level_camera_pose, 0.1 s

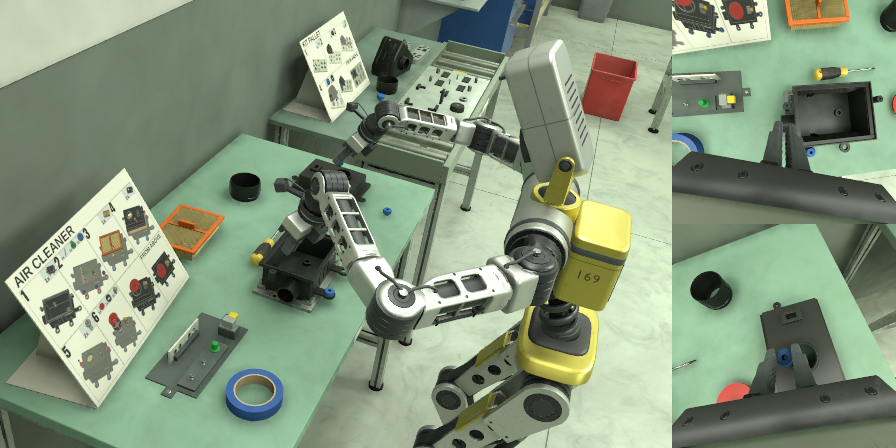R 120 958 1749, -50 83 25, 45 0 89, 21. L 1 892 1216, -32 92 25, 62 0 79, 6. Base. Camera 1075, 6 56 83, 99 -11 0
R530740687450583525545500589021 L500723554468592525562500579006 B500500500

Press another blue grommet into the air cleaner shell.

R531740673448583520536500593011 L494727561472592529573500568004
